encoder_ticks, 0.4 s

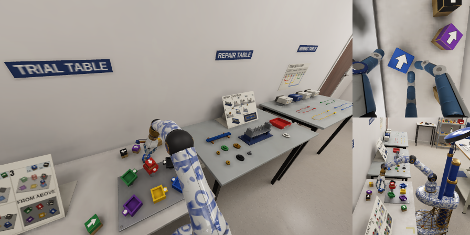R joints -11 45 -1 72 21 55 19, 645 188 53, 11 32 -94, 95 -33 0, 54, tips 0 -71 146, 14 9 147, -15 9 147. Torso joints 388. Base. Camera 28 131 678, 84 -20 -50, -23 -97 0
1918,2557,2041,2865,2290,2677,2265,54,0,-71,146,14,9,147,-15,9,147,388,0,0,2048

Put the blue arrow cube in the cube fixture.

1916,2572,2044,2869,2292,2659,2259,55,0,-71,146,15,8,147,-16,9,146,388,0,0,2048
